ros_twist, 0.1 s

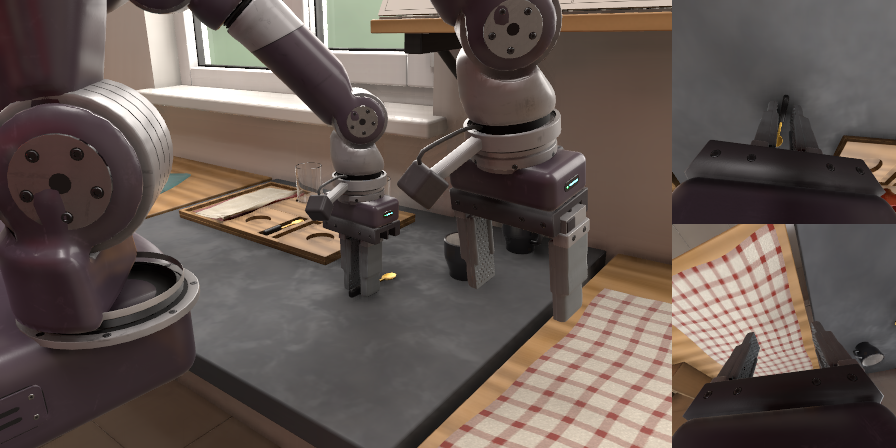R 337 -379 933, 21 -2 -98, 9 100 0, 75. L 431 -102 815, 0 0 -100, 2 100 0, 20. Base. Camera -95 -594 1161, 66 67 -34, 70 -71 -4

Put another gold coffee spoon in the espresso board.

right_twist: {linear: {x: 0.000, y: 0.000, z: 0.000}, angular: {x: 0.00, y: 0.00, z: 0.00}}
right_gripper: {position: 0.075}
left_twist: {linear: {x: 0.000, y: 0.000, z: 0.000}, angular: {x: 0.00, y: 0.00, z: 0.00}}
left_gripper: {position: 0.017}
cmd_vel: {linear: {x: 0.000, y: 0.000}, angular: {z: 0.00}}
